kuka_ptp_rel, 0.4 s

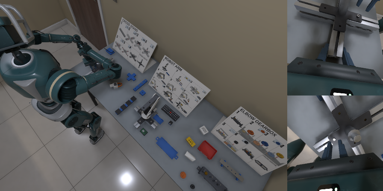R joints 69 17 -93 99 -112 84 25, 387 -5 85, 1 1 -100, 85 -53 0, 21. L joints 53 36 -79 67 -61 61 -94, 471 114 24, -16 -72 -68, -98 21 0, 40. Torso joints 465. Base. Camera -97 -740 1158, 41 20 -89, 53 -85 5

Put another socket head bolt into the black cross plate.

R: PTP_REL {A1 0.22, A2 14.93, A3 -0.13, A4 16.68, A5 -6.96, A6 -2.07, A7 5.68}
R: GRIP(23.5)
L: GRIP(27.8)
